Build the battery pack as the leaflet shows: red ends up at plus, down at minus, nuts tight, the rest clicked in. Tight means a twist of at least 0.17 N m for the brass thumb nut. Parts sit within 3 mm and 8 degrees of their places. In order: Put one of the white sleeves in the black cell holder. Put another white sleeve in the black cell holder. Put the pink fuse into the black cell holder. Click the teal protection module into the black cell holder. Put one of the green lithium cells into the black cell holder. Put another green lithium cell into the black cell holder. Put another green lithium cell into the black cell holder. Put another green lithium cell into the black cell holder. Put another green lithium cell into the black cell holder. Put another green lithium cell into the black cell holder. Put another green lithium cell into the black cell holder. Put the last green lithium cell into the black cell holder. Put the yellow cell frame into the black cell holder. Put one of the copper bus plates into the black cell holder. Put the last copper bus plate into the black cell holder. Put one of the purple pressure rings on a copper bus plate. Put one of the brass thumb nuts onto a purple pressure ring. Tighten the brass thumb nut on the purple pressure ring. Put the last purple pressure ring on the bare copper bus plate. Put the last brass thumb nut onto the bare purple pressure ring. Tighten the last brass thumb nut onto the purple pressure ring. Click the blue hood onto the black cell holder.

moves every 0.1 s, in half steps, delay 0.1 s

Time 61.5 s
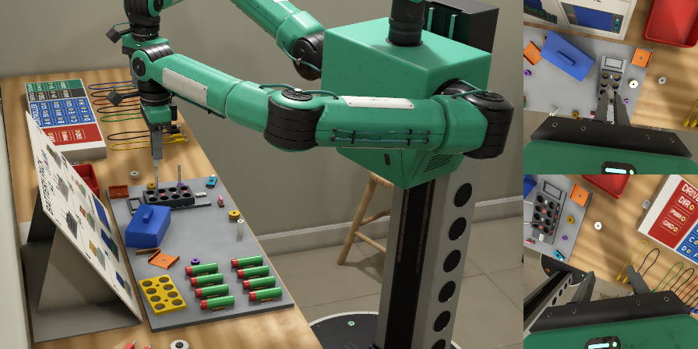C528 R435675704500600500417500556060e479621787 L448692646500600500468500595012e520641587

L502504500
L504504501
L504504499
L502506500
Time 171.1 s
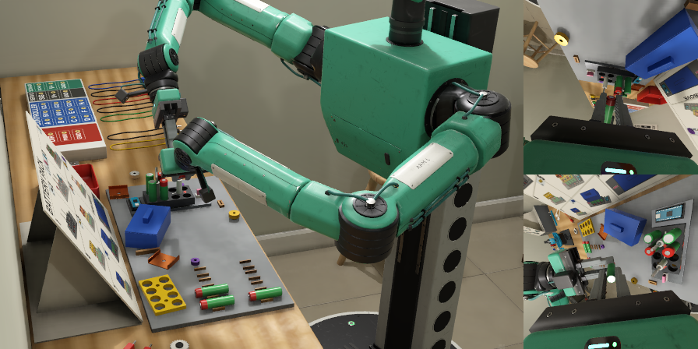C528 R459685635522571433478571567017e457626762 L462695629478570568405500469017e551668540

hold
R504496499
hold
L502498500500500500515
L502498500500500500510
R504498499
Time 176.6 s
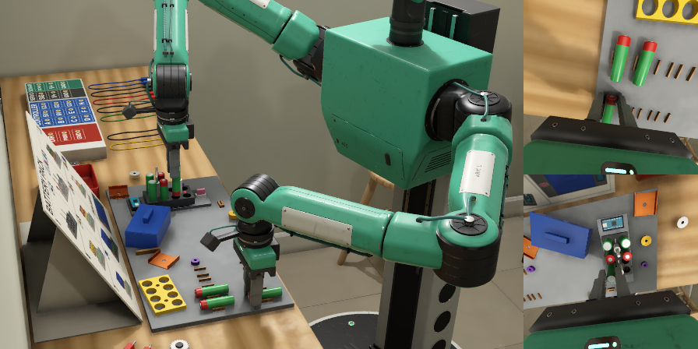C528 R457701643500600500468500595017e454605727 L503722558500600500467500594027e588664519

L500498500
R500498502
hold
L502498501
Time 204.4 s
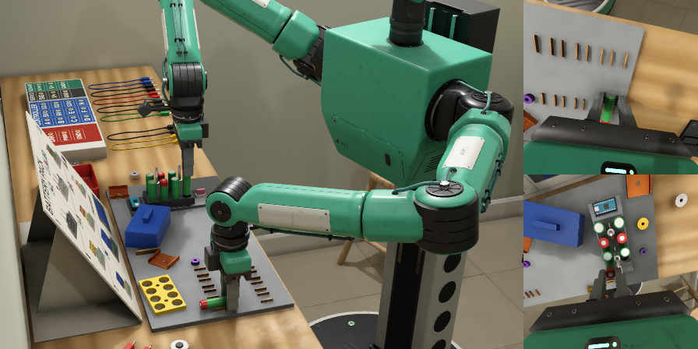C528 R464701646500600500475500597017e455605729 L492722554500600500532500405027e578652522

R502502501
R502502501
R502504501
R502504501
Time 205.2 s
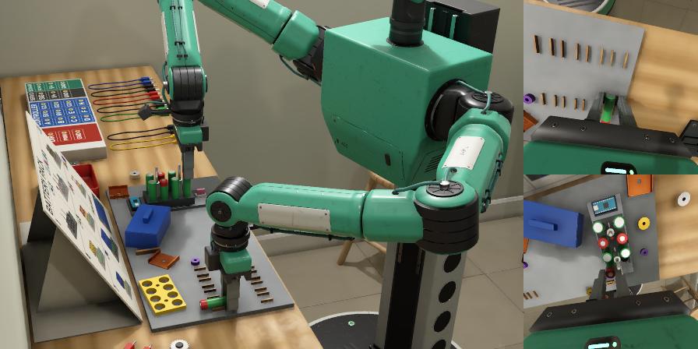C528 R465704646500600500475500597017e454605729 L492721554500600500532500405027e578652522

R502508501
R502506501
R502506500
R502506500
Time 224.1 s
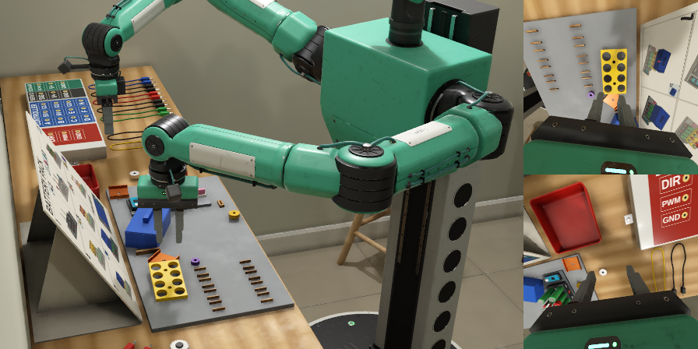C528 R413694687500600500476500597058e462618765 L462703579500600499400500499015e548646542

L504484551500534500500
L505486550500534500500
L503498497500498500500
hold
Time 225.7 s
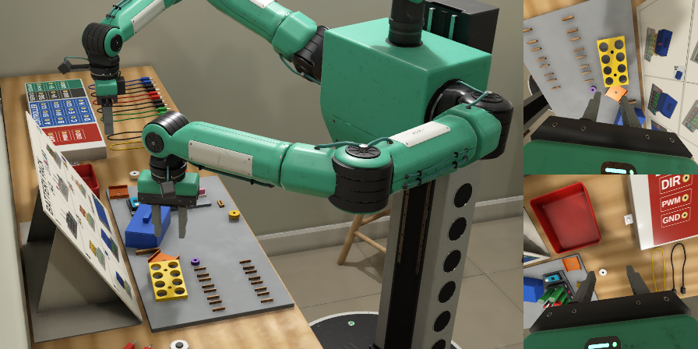C528 R413694687500600500476500597058e462618765 L462703582500600503400500504045e547647542

L500522455506472501500
L499522459506472501510
L499522467504476501500
L500522473502482501500
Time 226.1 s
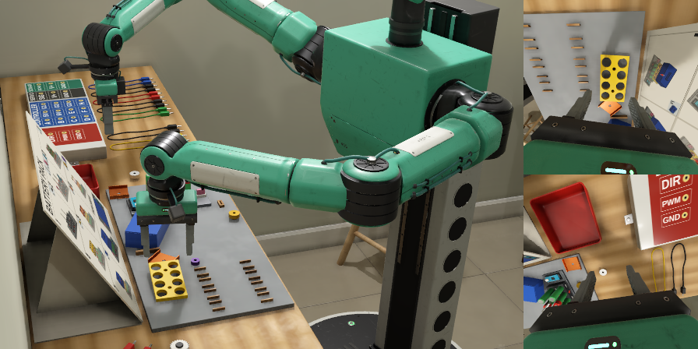C528 R413694687500600500476500597058e462618765 L461708572499600507401500484071e551651539

L501528485502488501500
L501534496
L502530501500498500500
L505518503500500500504
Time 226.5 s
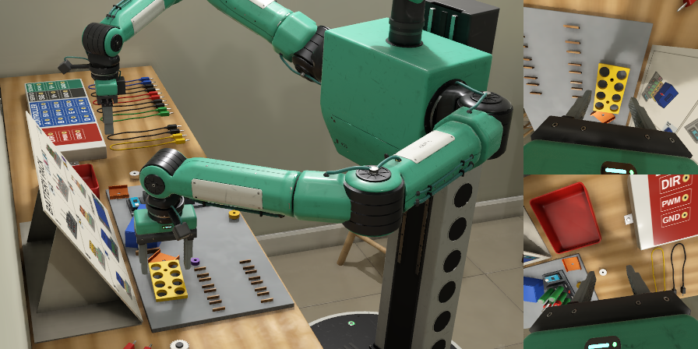C528 R413694687500600500476500597058e462618765 L461715569498600509403500474071e552655538

L505508503
L504502501500500502497
L502498500
hold
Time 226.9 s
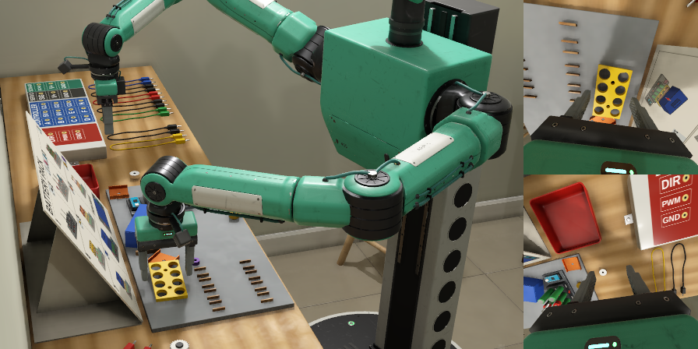C528 R413694687500600500476500597058e462618765 L461718569497600509403500474072e552656538

hold
hold
L506504499
L507510496
L505514497
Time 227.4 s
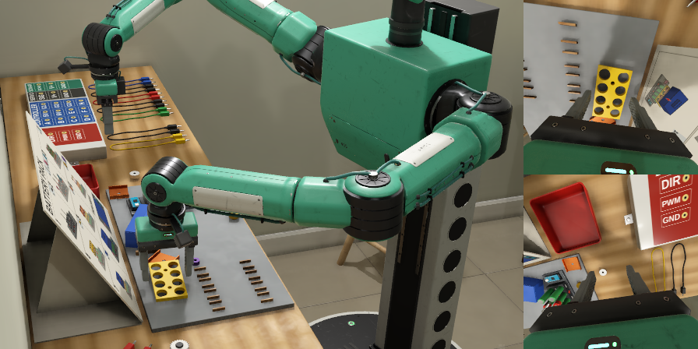C528 R413694687500600500476500597058e462618765 L461718569497600509403500474072e552656537

L503514497
L502512500
L502508500
L502504500
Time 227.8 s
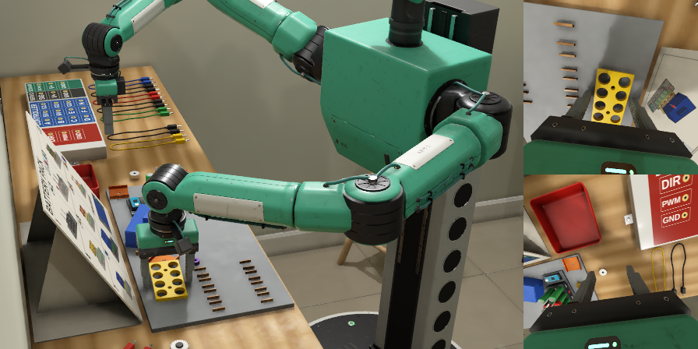C528 R413694687500600500476500597058e462618765 L461721569497600509403500474072e552658537

hold
hold
L502498500500500500495
hold
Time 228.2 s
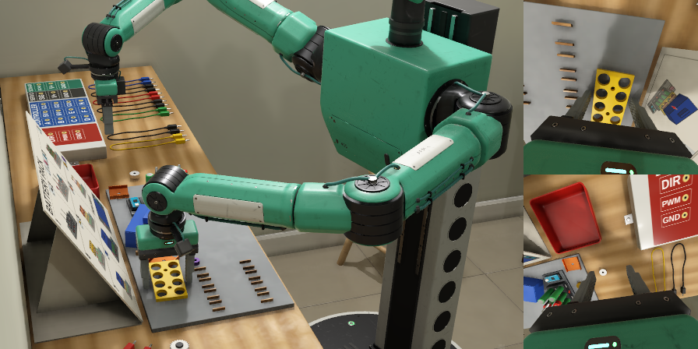C528 R413694687500600500476500597058e462618765 L461722569497600509403500474072e552658537

L504498499500500500495
hold
L504498501500500500495
L502498501
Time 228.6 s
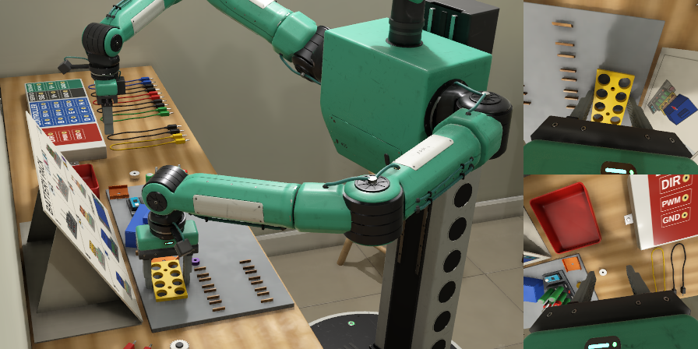C528 R413694687500600500476500597058e462618765 L461722569497600509403500474059e552658537

L502498500500500500495
hold
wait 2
L502490501
L502482501
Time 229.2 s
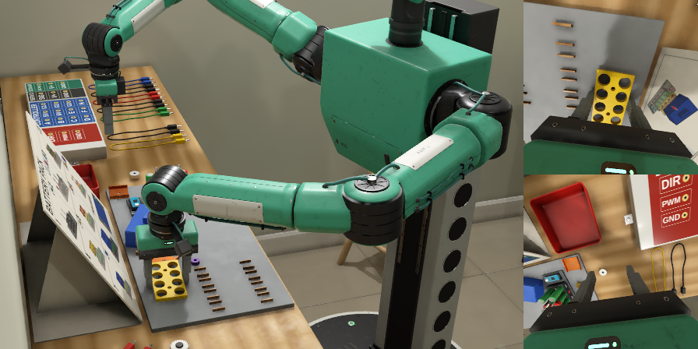C528 R413694687500600500476500597058e462618765 L461722569498600509403500474059e552658537

L502470501
L503460503
L500454510498506500500
L498458519498512500500
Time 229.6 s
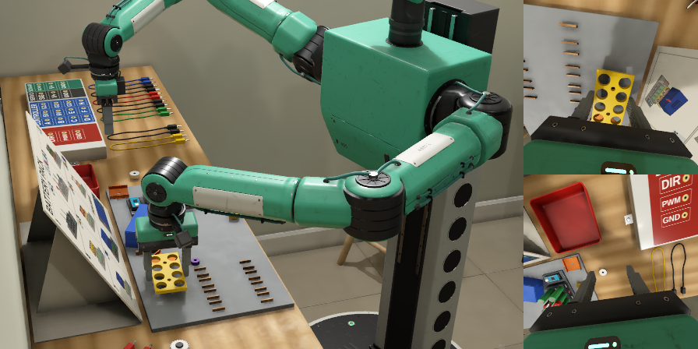C528 R413694687500600500476500597058e462618765 L461716569497600509403500474059e552656537

L497462531498518500500
L498462544499524502500
L498462552499530502500
L499464556498532500500
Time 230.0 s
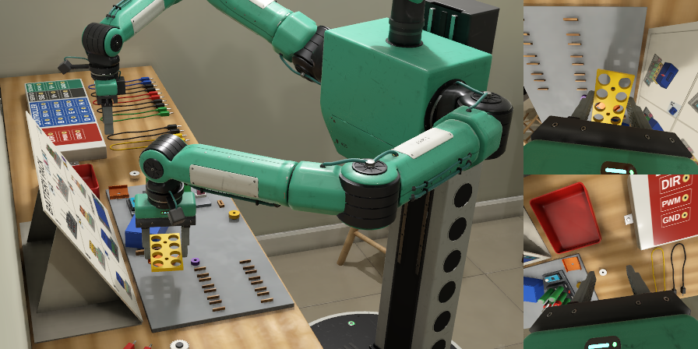C528 R413694687500600500476500597058e462618765 L460708576498600508401499487059e550651540

L496462561498534500500
L492460563498534500500
L492462561498534500500
L493464557499534502500
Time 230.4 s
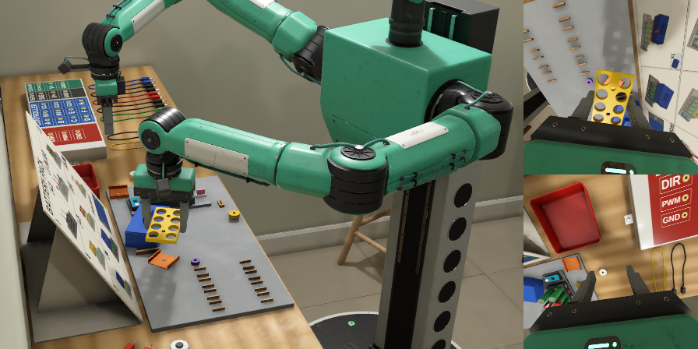C528 R413694687500600500476500597058e462618765 L459700588499600507401498511059e544647545

L496470554499534502500
L497476556498534500500
L498484560498534500500
L498490560499534502500
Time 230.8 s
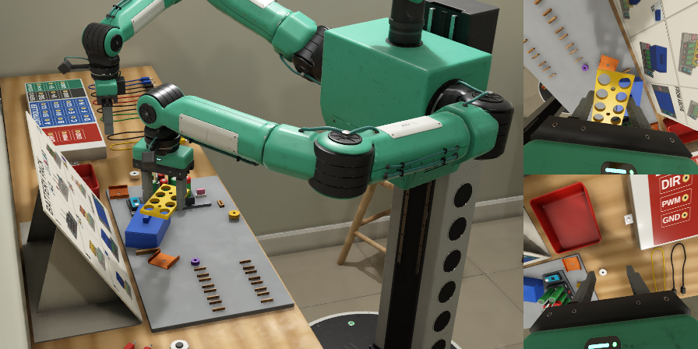C528 R413694687500600500476500597058e462618765 L457694600500600505407498536059e539644552

L498494562499534502500
L496496563496534501500
L498500562496534501500
L498502562499534502500
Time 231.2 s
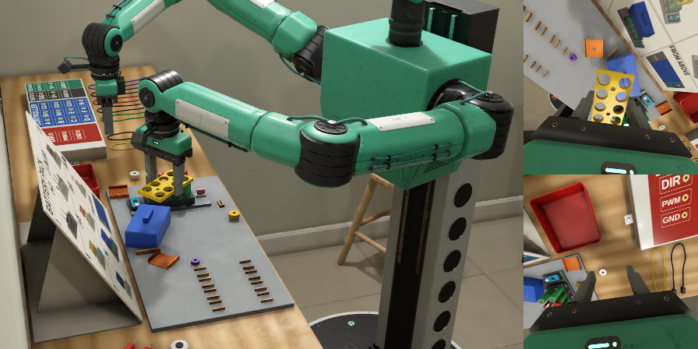C528 R413694687500600500476500597058e462618765 L456693614500600504419498558059e533643559

L498502560499534502500
L498500560498534500500
L498498562498534500500
L496498563499532502500
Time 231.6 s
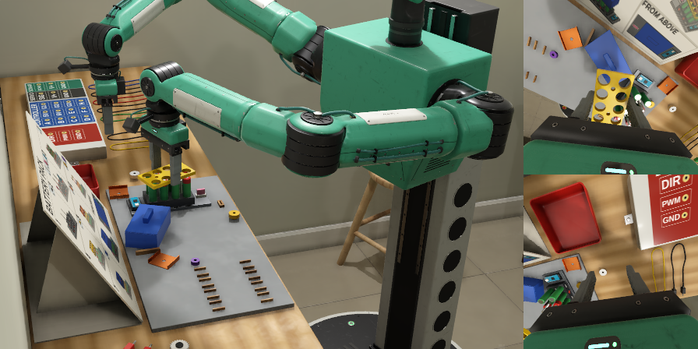C528 R413694687500600500476500597058e462618765 L455694627500600502437499577059e528643568

L496498563499532502500
L495496559499530502500
L497496550499528502500
L499500541499522502500
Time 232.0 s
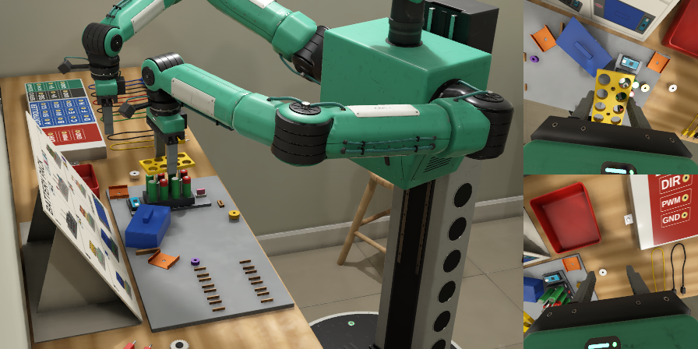C528 R413694687500600500476500597058e462618765 L453694640499600500456499590059e523643578

L498508527498516500500
L500514516498510500500
L502516508
L503514503500502500500
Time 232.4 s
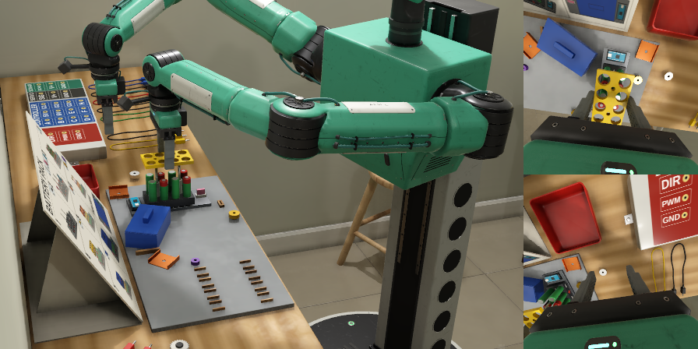C528 R413694687500600500476500597058e462618765 L452696647499600499468501595059e521643583

hold
L504500499
hold
hold
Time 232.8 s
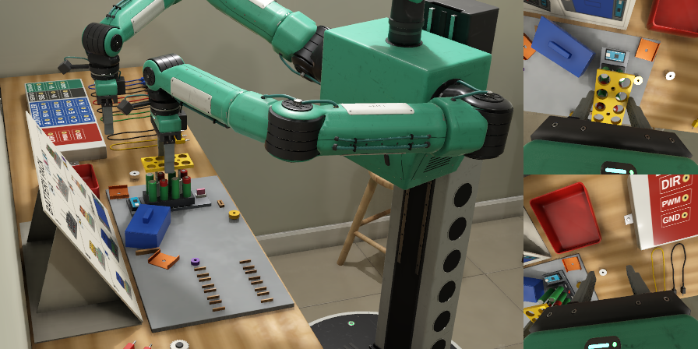C528 R413694687500600500476500597058e462618765 L452698647499600499469501595059e521645584

hold
L504498499502500500500
L504500499
L504502499
hold
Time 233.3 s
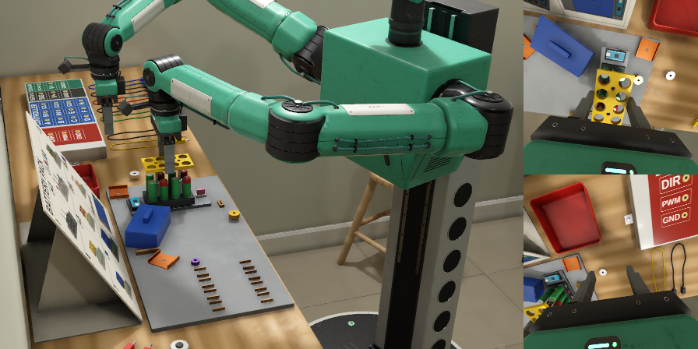C528 R413694687500600500476500597058e462618765 L453698647499600500469500595059e521645583

L504500499
L504498499
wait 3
L504500499500498500500
L502504500
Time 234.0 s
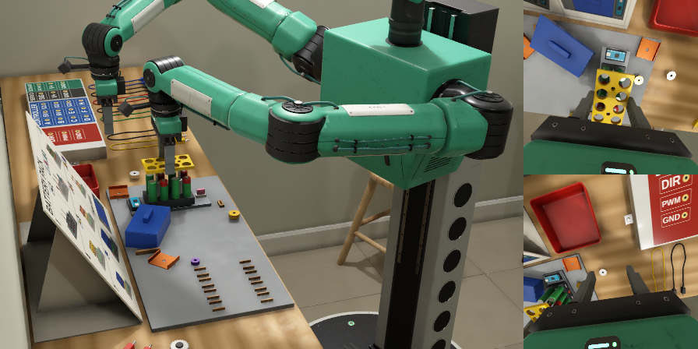C528 R413694687500600500476500597058e462618765 L453698647499600500469500595059e521645583

L502506500
L504506501
L504508501
L502508500
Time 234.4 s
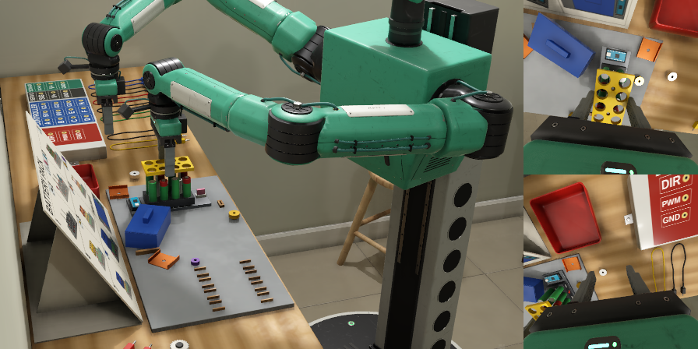C528 R413694687500600500476500597058e462618765 L453700647500600500468500595059e521646583

L501508498
L503510497
L504510499
L504510499
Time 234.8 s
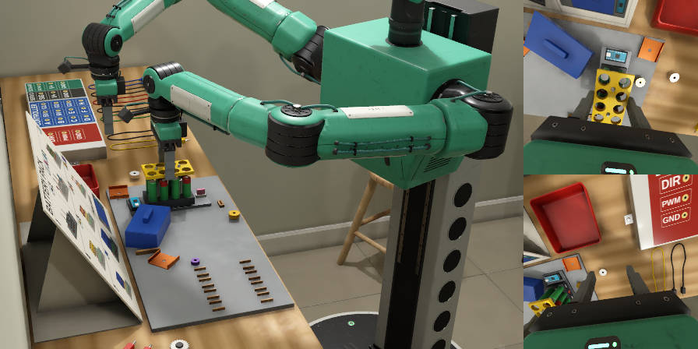C528 R413694687500600500476500597058e462618765 L453702647500600500468500595059e521647583

L504508499
L503506497
L504506499
L504506499
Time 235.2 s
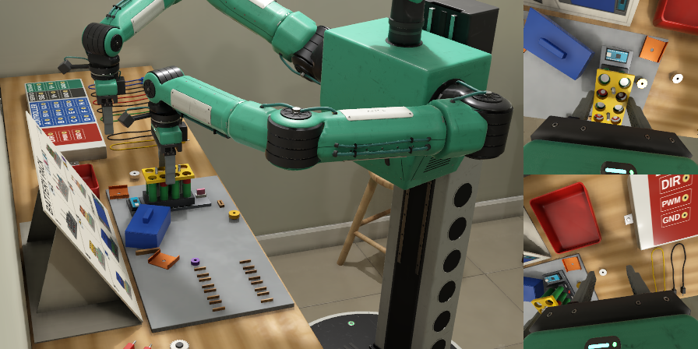C528 R413694687500600500476500597058e462618765 L453705647500600500468500595059e521648583

L504506499
L502506500
L502506500
L502506500
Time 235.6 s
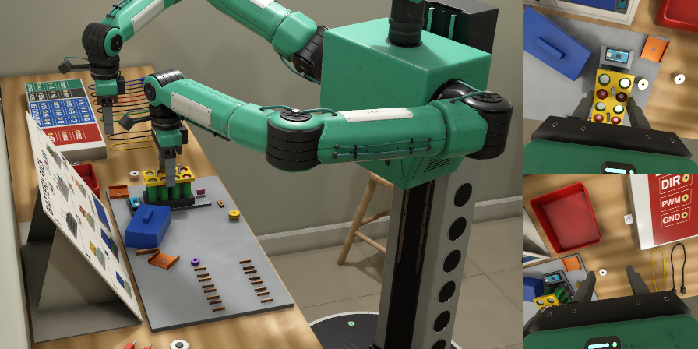C528 R413694687500600500476500597058e462618765 L453706647499600500469500595059e521649583

L502506500
L504504499
L504502499
L502502500
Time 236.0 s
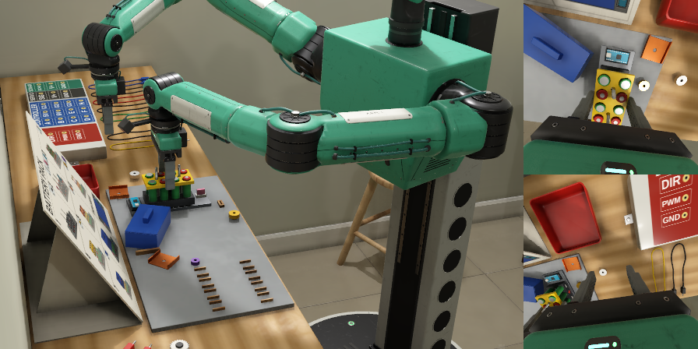C528 R413694687500600500476500597058e462618765 L453708647500600500468500595059e521650583

L502502500
L502498500
hold
hold
L504498499
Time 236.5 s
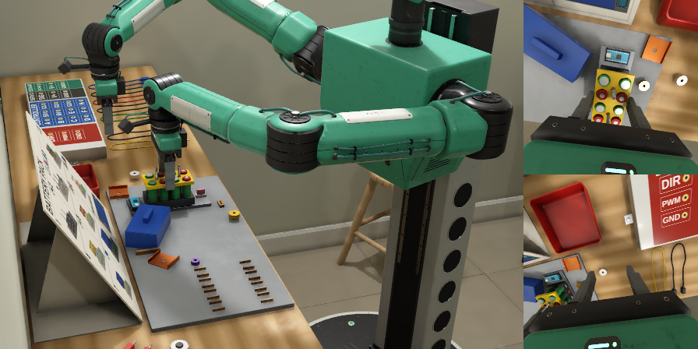C528 R413694687500600500476500597058e462618765 L453708647500600500468500595059e521650583

hold
hold
L502498500500500500514
L502498500500500500508
L504498499
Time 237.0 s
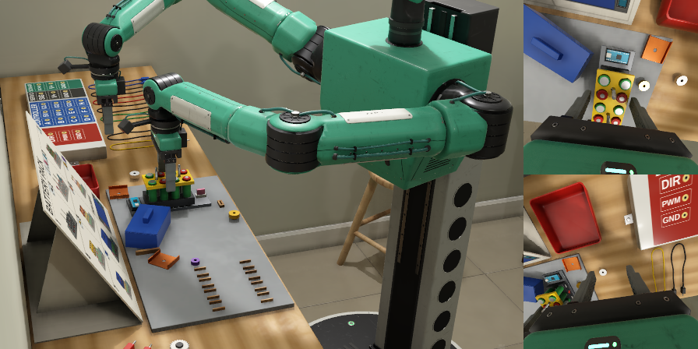C528 R413694687500600500476500597058e462618765 L453708647500600500468500595073e521650583

L504498499
hold
hold
L502490501
L502480501
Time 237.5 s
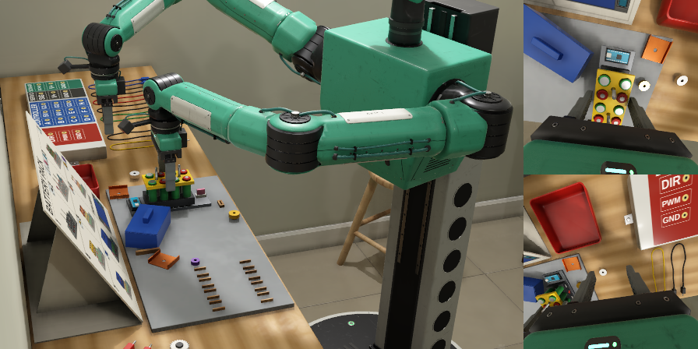C528 R413694687500600500476500597058e462618765 L453708647500600500468500595067e521650583

L502464501
L504450499
L503442493500498502500
L504444481500492500503
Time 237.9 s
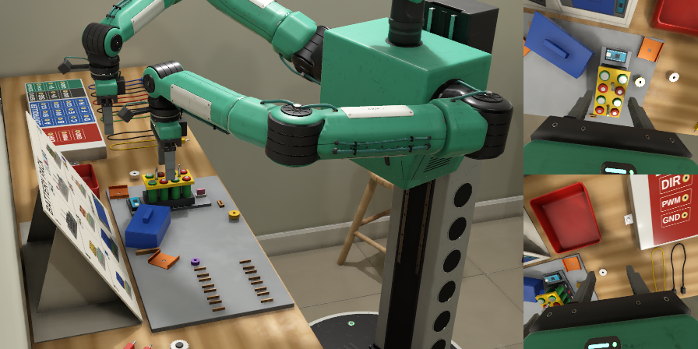C528 R413694687500600500476500597058e462618765 L453700647499600500468500595067e521647583

L507468457502482500500
L510494430500474500495
L511512413500468500500
L510516409500466500496
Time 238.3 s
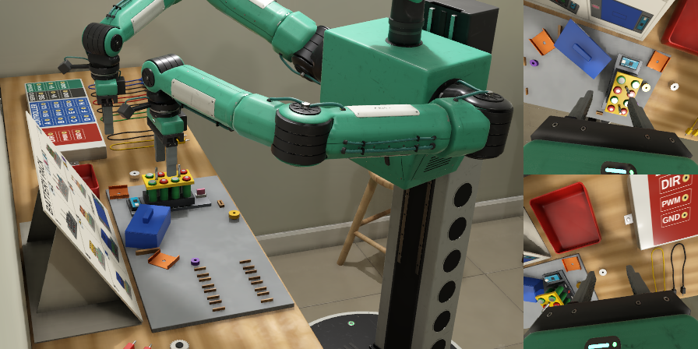C528 R413694687500600500476500597058e462618765 L454695636499600500455500589065e524643576

L510518409500464500500
L510518411500464500500
L512518409500464500500
L515516406500464500496
